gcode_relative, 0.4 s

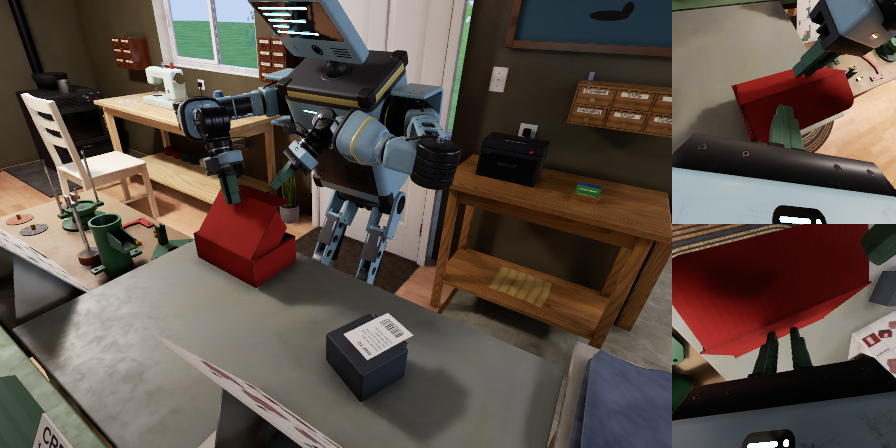R 520 -41 985, 14 37 -92, 1 93 37, 18. L 443 45 1024, 61 -40 -68, -55 -84 -1, 0. Base. Camera 1121 714 1424, -72 -50 -48, -58 82 2

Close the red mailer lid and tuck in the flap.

T1 G91 G1 X0.0 Y0.0 Z0.0 A0.0 B0.0 C0.0 S18.3
T2 G91 G1 X-12.9 Y-30.9 Z-24.8 A0.2 B1.1 C-0.7 S1.6
